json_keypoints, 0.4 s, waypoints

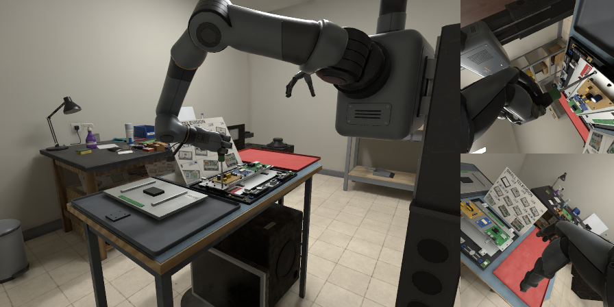R 466 -310 383, 0 0 -100, 96 28 0, 96, tips 17 -13 122, 29 106 123, 6 107 125, -18 107 121. L 512 189 193, 38 -87 -32, 92 37 8, 23, tips 17 -27 123, 25 -66 124, 6 -67 124, -14 -62 121. Base. Camera -131 809 370, 67 -71 -22, -73 -69 -1
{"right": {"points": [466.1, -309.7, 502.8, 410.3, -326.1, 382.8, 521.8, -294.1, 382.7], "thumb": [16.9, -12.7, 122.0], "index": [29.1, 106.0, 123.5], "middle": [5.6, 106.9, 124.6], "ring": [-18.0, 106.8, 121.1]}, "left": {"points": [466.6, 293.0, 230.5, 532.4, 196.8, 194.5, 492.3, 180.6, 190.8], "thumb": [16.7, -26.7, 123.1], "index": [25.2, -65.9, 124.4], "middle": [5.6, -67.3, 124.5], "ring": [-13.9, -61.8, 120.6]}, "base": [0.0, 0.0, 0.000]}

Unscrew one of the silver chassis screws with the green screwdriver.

{"right": {"points": [466.3, -310.0, 502.6, 410.6, -326.4, 382.7, 522.1, -294.4, 382.6], "thumb": [16.8, -12.6, 122.0]}, "left": {"points": [465.0, 291.2, 227.1, 526.0, 193.5, 190.4, 499.8, 182.3, 188.0], "thumb": [20.5, -61.3, 108.3], "index": [23.3, -45.0, 116.6], "middle": [5.6, -53.6, 118.7], "ring": [-13.9, -57.7, 119.1]}}
